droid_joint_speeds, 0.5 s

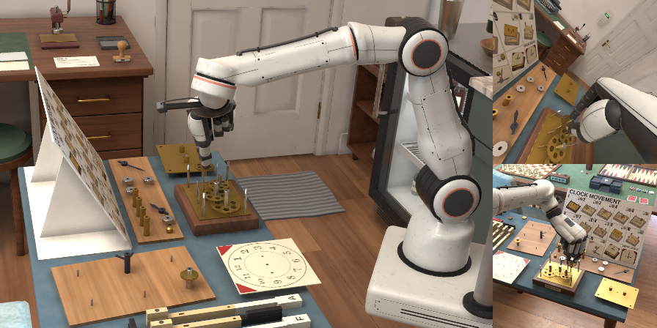R joints -27 15 91 -72 99 63, 602 107 124, -8 -13 -99, 50 -87 7, 0, tips 21 52 177, 23 79 178, 9 63 92, -15 60 81, -31 59 74. Torso joints 345. Base. Camera 70 1614 913, 25 -86 -45, -95 -31 7

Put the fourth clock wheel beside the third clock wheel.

[0.00, 0.01, 0.04, 0.02, -0.06, 0.07, 1.00, 0.000, 0.000, 0.000, 0.000, 0.000, 0.000, 0.000, 0.000, 0.000, 0.000, 0.000, 0.000, 0.000, 0.000, 0.000, 0.000, 0.000, 0.000, 0.000]
